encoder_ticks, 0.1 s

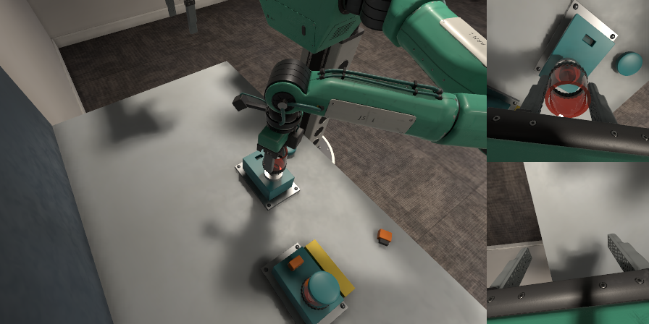R joints 97 38 -77 123 -76 101 -94, 439 -122 260, 0 0 -100, 0 100 0, 110. L joints 80 69 -81 123 87 -92 163, 469 336 126, -1 0 -100, -94 -34 1, 54. Torso joints 643. Camera 751 578 621, -35 -46 -82, -80 60 1
3147,2484,1168,3446,1178,3199,983,110,2962,2838,1122,3442,3038,1005,3901,54,643

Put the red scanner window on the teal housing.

3147,2484,1168,3446,1178,3199,983,110,2941,2838,1113,3442,3016,1026,3902,45,643
